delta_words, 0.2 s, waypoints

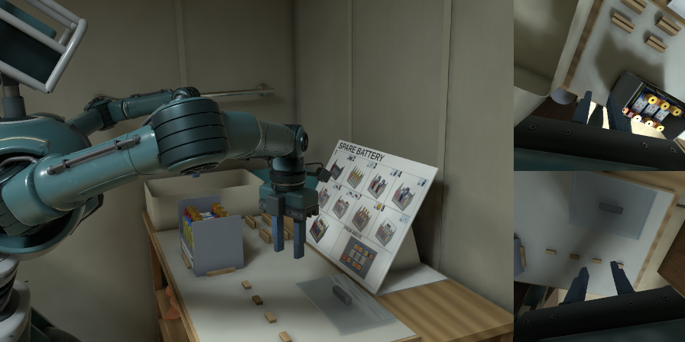R 45 358 849, -2 100 -1, 70 1 -71, 40. L -197 308 1308, 0 100 -1, 54 -1 -84, 28. Base. Camera 1289, -1 23 97, 100 5 0

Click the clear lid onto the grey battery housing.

R right 41 down 29 away 12 tipaway 1 ccw 24 tipright 1 L left 3 up 6 away 53 ccw 18 tipleft 1 B500500500
